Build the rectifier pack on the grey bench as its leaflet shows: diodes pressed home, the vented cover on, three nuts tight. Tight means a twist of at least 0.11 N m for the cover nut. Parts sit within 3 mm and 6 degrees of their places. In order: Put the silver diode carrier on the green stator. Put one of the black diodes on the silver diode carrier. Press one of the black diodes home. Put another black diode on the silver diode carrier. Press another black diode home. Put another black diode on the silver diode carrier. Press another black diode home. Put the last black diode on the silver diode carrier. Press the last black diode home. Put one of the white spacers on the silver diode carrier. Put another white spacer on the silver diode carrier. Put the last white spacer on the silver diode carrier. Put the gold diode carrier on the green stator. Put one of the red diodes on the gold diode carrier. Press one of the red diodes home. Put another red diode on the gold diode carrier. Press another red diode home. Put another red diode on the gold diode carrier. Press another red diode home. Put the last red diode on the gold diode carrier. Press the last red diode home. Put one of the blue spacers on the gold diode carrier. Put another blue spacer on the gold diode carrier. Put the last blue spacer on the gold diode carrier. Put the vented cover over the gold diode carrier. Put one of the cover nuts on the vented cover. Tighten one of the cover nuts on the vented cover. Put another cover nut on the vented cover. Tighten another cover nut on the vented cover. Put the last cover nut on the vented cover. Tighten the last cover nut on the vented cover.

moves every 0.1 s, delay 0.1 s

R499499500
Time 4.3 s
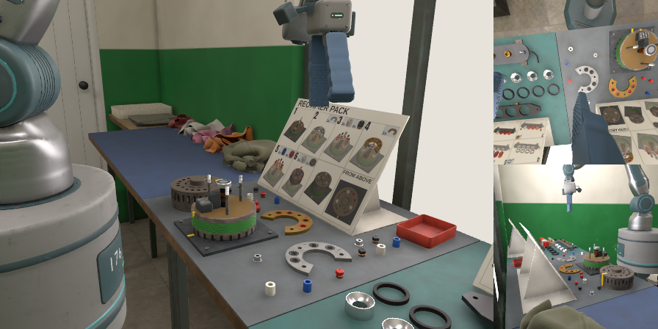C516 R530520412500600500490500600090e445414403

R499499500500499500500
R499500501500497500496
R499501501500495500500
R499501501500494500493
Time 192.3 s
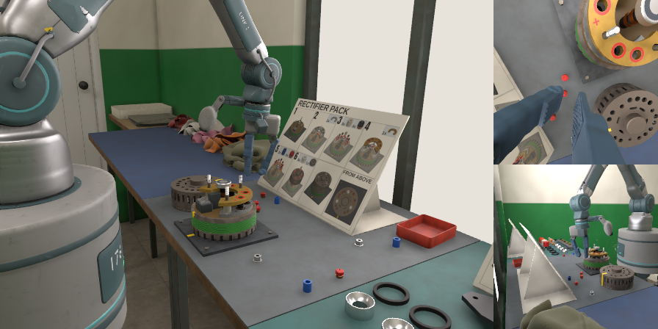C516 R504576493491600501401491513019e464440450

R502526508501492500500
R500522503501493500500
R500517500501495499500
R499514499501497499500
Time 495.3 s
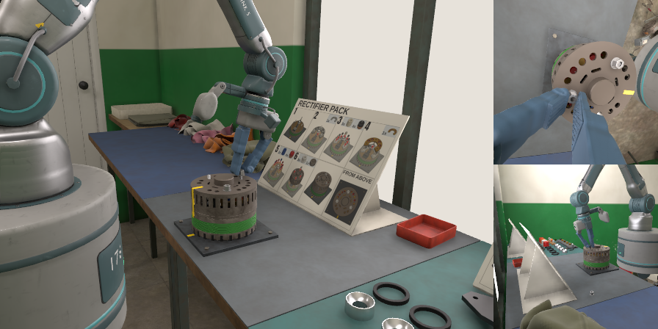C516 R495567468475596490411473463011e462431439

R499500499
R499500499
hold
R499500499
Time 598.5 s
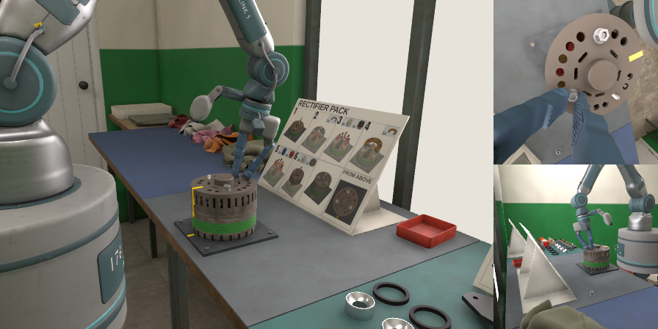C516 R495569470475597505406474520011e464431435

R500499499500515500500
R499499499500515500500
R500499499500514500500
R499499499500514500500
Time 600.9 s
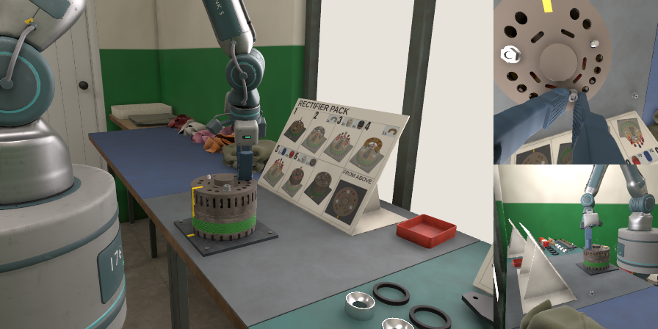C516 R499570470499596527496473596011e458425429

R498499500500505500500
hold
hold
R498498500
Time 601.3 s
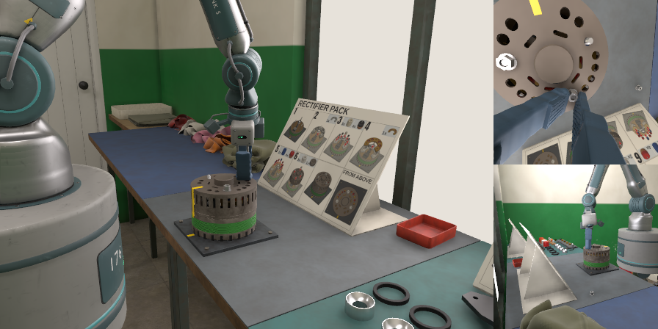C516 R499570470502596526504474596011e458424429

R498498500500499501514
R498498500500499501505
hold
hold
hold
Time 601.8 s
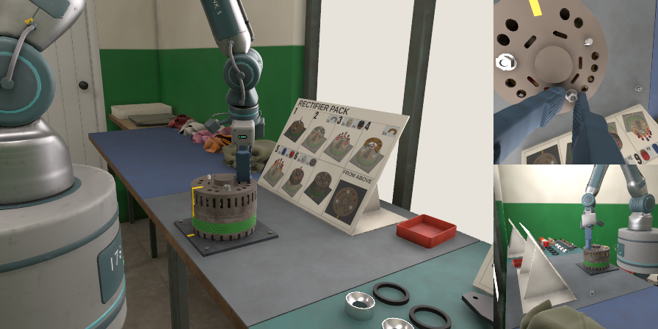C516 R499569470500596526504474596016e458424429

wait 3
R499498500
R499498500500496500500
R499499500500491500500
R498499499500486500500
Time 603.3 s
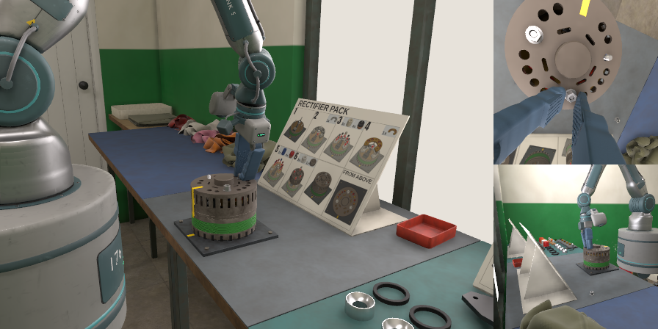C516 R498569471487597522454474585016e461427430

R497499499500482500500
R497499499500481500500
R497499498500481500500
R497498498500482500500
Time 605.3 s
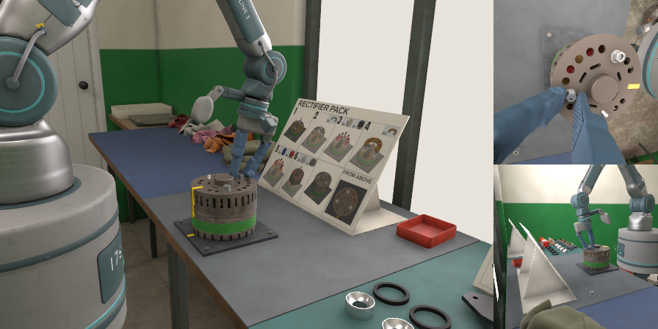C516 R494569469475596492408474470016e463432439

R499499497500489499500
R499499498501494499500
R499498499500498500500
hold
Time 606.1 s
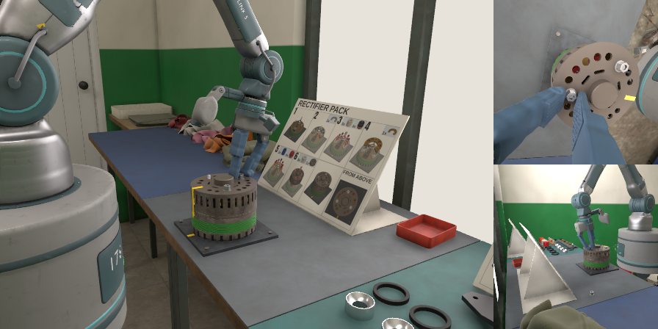C516 R494569468477596487415473455016e462432441

hold
hold
hold
R499499499500500500495
R499499499500501500500
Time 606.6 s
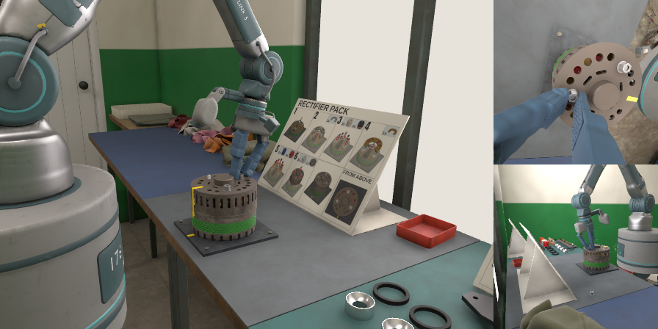C516 R494570469478597488415474455012e462432441

R499499499500504500500
R499498500501506500500
R499498500501506500500
R499498500500506500500
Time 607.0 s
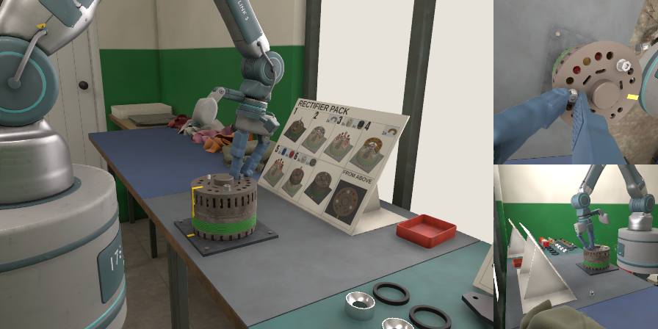C516 R494570469476597489413474459011e462432440

R499499499500505499500
R499499499500505499500
R499499499500505500500
R499499500500506500500
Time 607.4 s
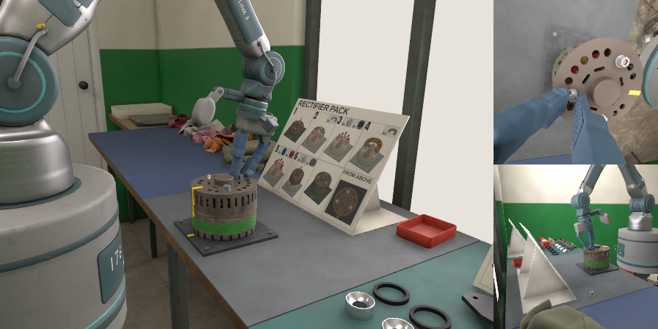C516 R494570469476597490410475465011e462432440

R499499500500509500504
R500499500500512500500
R500499500501514500500
R500499500501514500500
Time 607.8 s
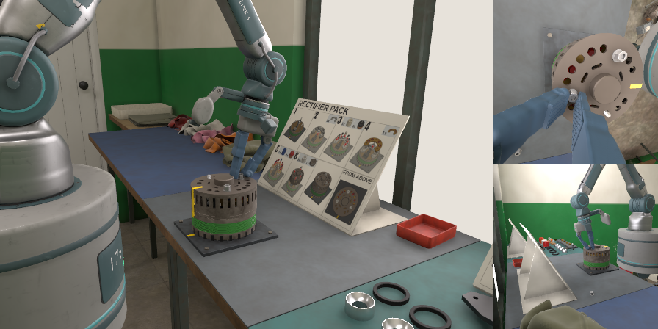C516 R494570469475597493406474477011e463432439

R500499500500514500500
R500499500500515500500
R500499500500515499500
R500499500500515500500
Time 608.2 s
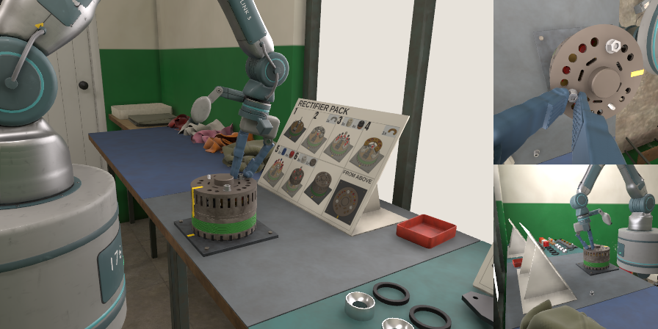C516 R495570470474597499404474496012e464432437

R500499500500514500492
R501499500500514500500
R501499500500514500500
R501500500501514500500
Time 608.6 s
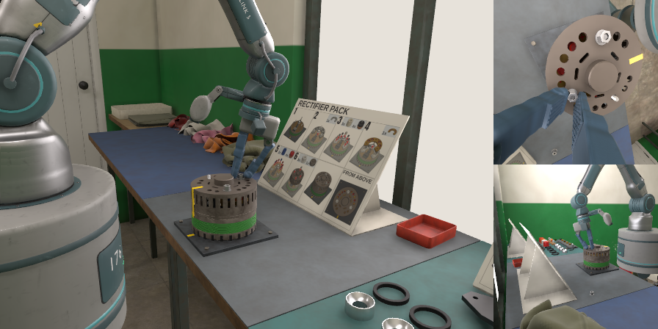C516 R495570470474597504405474517012e464431436

R501500500501515499500
R500500499500514499500
R500500499500510500500
R500500499500507500500
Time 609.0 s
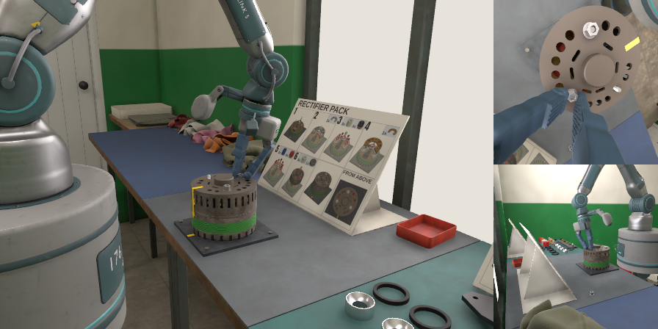C516 R496569471476597510410474536013e464430434

R500500499500505500500
R500500499500504499500
R500500499500504499500
R500500499500505500500
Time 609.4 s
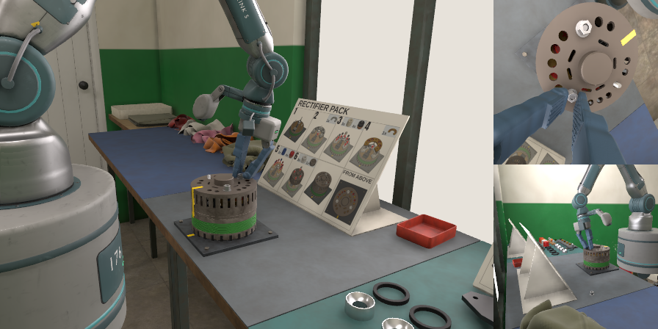C516 R496569471477597511414474544012e464430434

R500500500500509500500
R501500500501512500500
R501500499501514499500
R501500499500514499500
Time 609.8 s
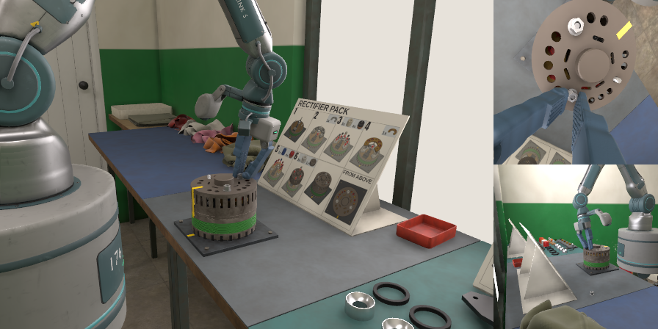C516 R496569471478596514420474554012e463429433

R500500499500513500500
R500500499500513500500
R500500499500514500500
R500500499500514499504
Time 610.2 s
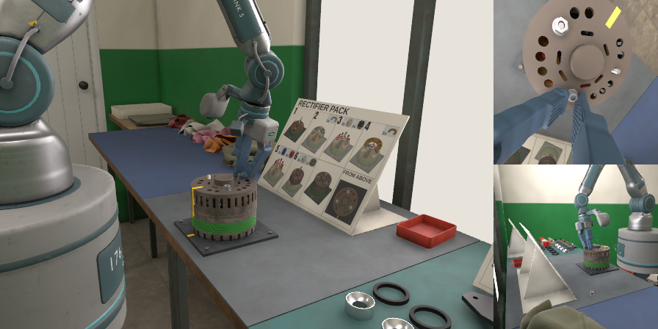C516 R497569471482597519433474570011e463428431

R500500499500514499500
R500500499500514500500
R500500499500514501500
R500500499500514500500
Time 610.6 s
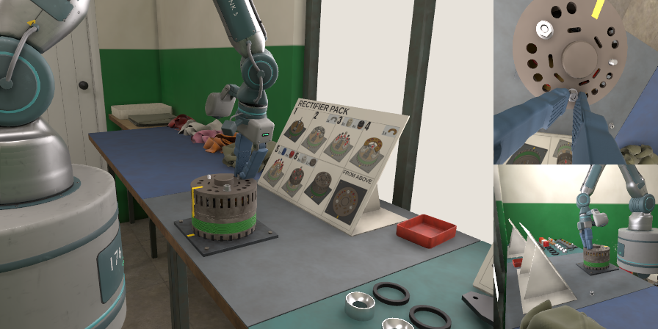C516 R498569471486597522449474582011e461427430

R500500499500514500500
R499501498500514500500
R499501498500515500500
R499501498500515500500
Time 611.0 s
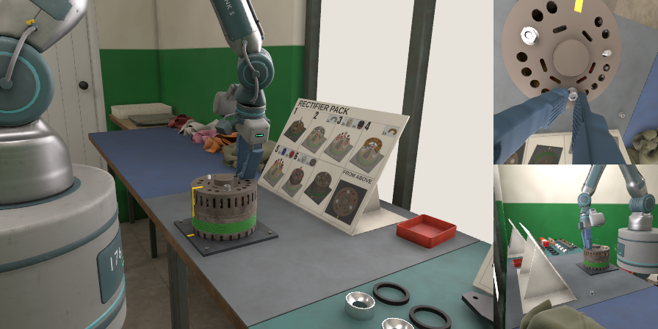C516 R499569471491597524466474591012e460426429

R498501498500514500500
R498501498500514500500
R498501498500514500500
R498501498500514500500
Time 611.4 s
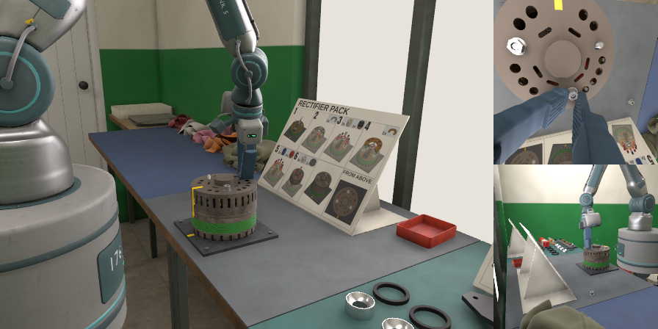C516 R499569470496597526486474596012e459425429

R498501499500512500500
R498501499500508500500
R497501499500504500500
hold
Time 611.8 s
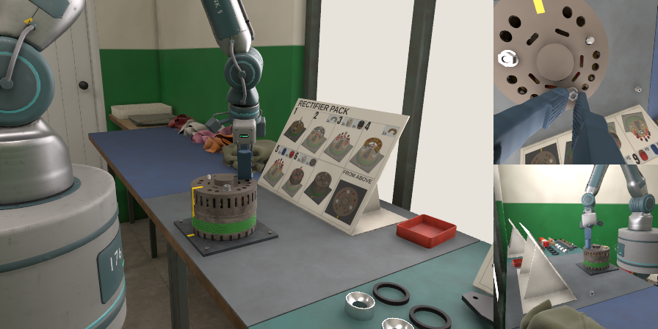C516 R500569470501597526503474597012e458424429

hold
R499499499
hold
hold
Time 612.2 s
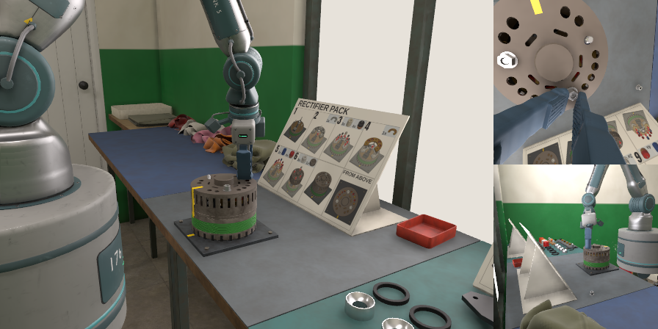C516 R500569470501597526504474597012e458424429

hold
R498500500500500500514
R497501500500500501504
hold
hold
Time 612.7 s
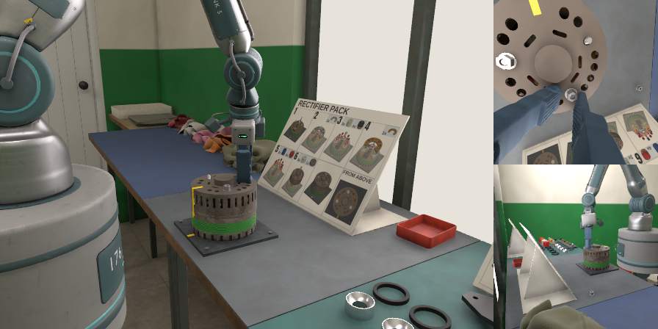C516 R499569470500597526505474597022e458425429

R499500500
R499499500501499499500
R499498500501495499500
R498498499500491500500
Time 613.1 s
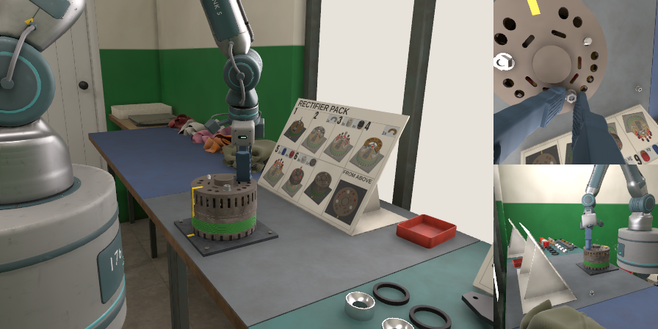C516 R499570470501597526503474596016e458425429

R497498499500487500500
R496499500500484500500
R496498500500482500500
R496499500500482500500
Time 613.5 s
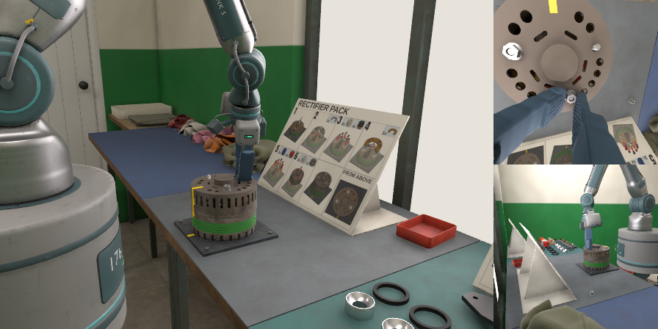C516 R498570471495597525483474595016e459425429

R496499499500482500500
R496499499500482500500
R496499498500482500500
R496499498500482500500
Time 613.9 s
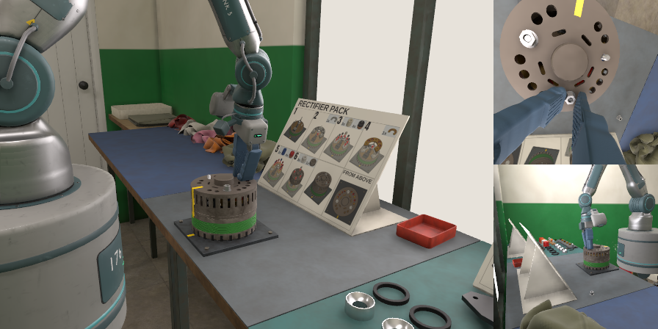C516 R497570471489597523458474587016e460426430

R497499498500485501500
R498499499500489501500
R498499499500494500500
hold
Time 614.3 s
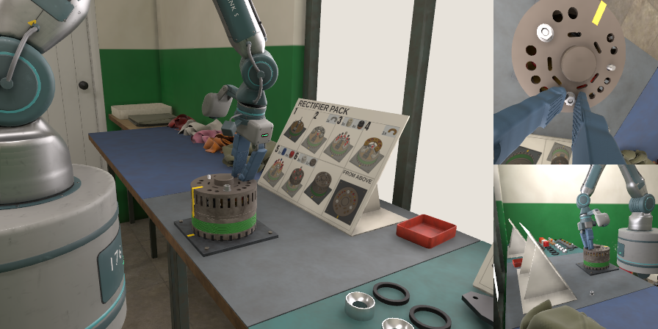C516 R496570470484597520442474577016e462427431

hold
hold
R501499497500502500500
R502499496500503500494
hold
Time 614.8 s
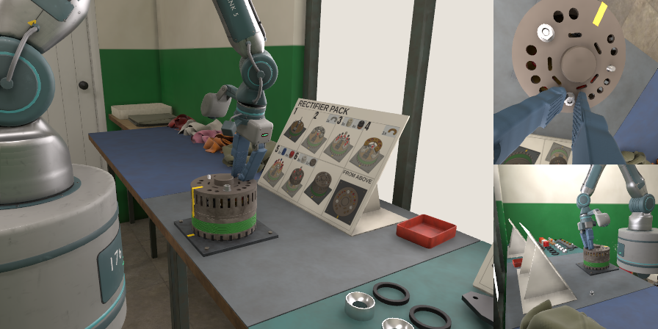C516 R496570470484597520442474577016e462427431

hold
R500499498501500499504
R500499498501500499505
hold
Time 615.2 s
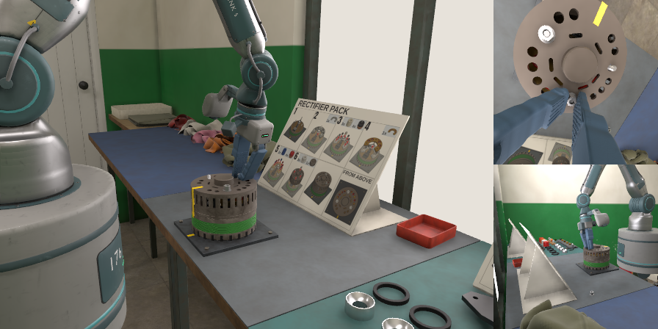C516 R496570470484596521443474578012e462427430

hold
R500499498499500500490
hold
hold
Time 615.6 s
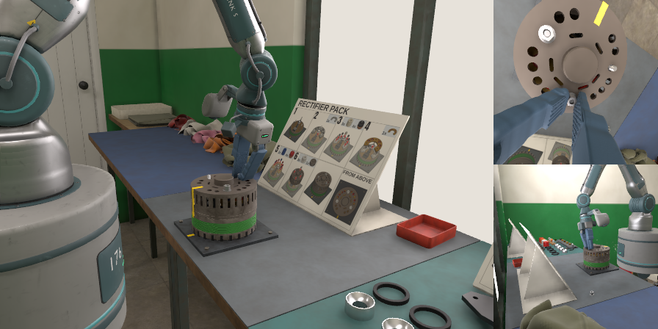C516 R496570470484596521443474578011e462427430

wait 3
R500499498500501499500
R500499498500502500500
R500499498500503500500
R500499498500505500500
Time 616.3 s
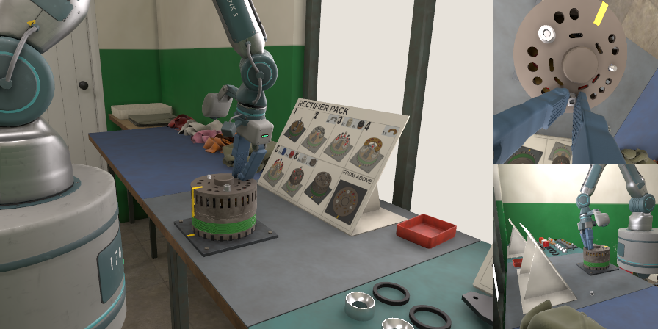C516 R496570470485596521443474578011e462427430

R500499499500505499500
hold
R500499498500502500500
R499499499500500500500
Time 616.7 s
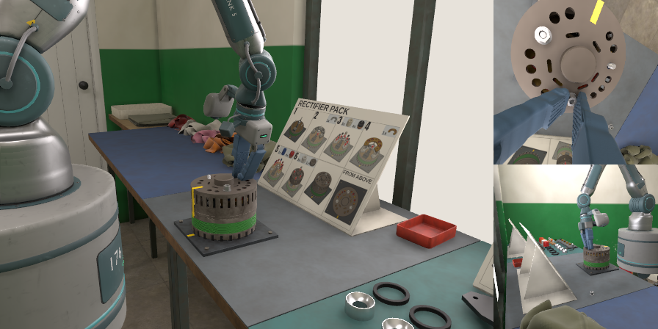C516 R496570470486596522447474581011e461427430

hold
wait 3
R499499499500501500500
R499499499500502500500
R499499499500503500500
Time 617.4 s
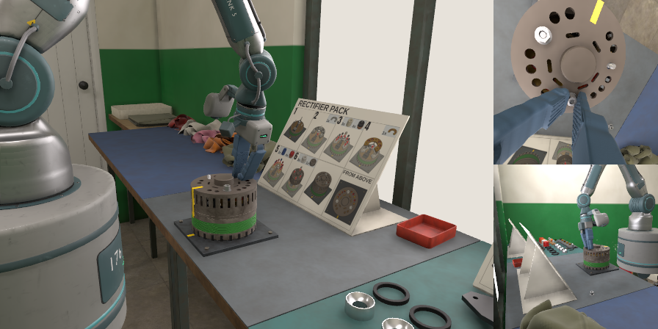C516 R496570470485596522447473581011e461427430

R499499499500503500500
hold
R499499499500502500500
hold
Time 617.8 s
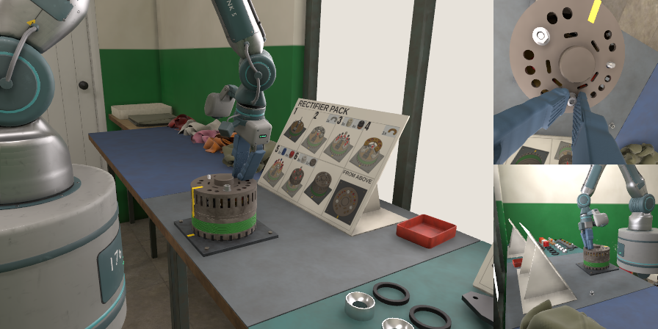C516 R496570470486596522449473582011e461427430

hold
R499499499500502499500
hold
hold
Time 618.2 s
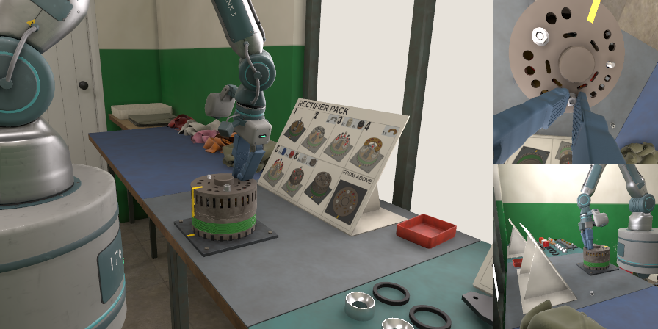C516 R496570470486596523450474583011e461427430

R499499499500501500515
R499499499500501500505
R499498499
R500499498500500500500
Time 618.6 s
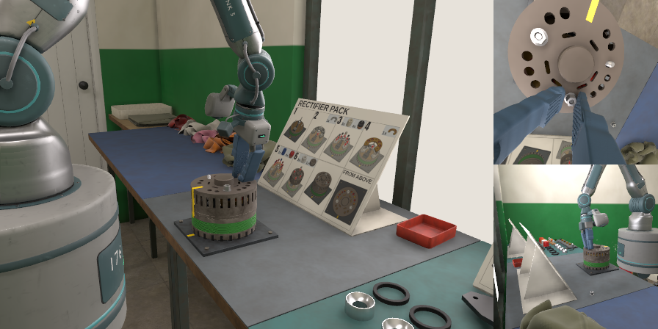C516 R496569470487596523451474583019e461427430

R500499499
hold
R499498500
R499496500
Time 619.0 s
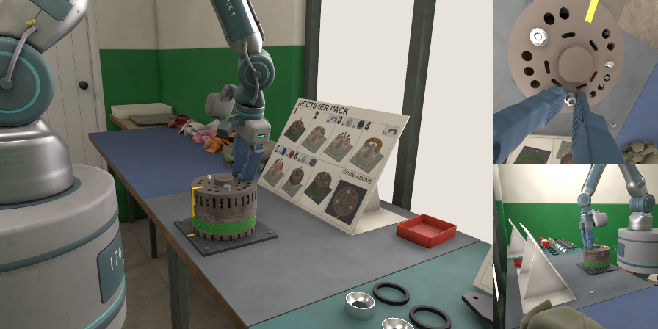C516 R496570470487596523451474583016e461427430

R499494500
R499492500
R498490500
R498491500
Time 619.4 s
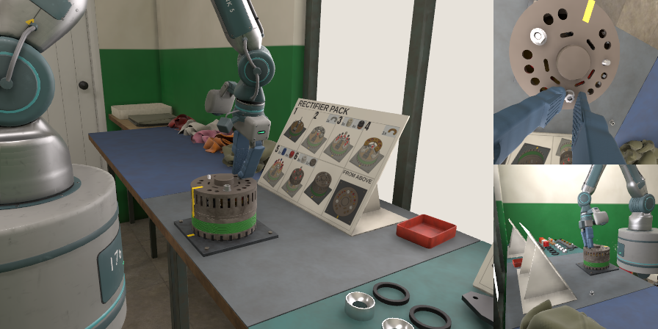C516 R496567470487596523451474583016e460426429

R499493501
R500494503
R499495504
R498496505500496500500
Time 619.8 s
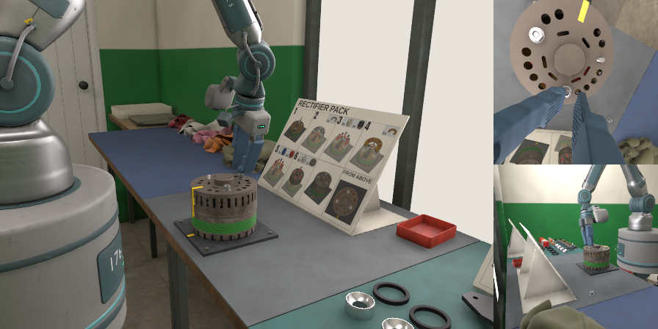C516 R496565472487597523451474583016e458425429

R498497505500492500500
R499497506500491500500
R499497507500490500500
R498497508500489500500
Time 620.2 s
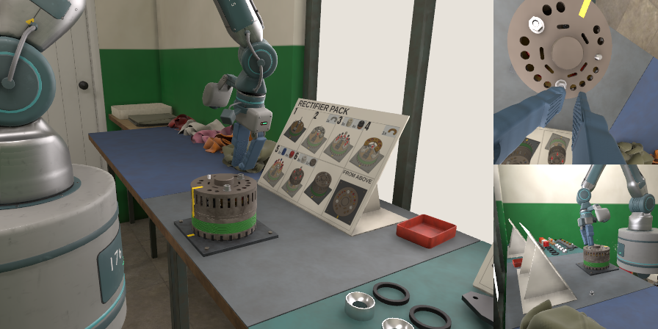C516 R496564475484597521442474577016e458425430

R498497508500489500500
R498498509500489500500
R498498510500488500500
R498498511500488500500
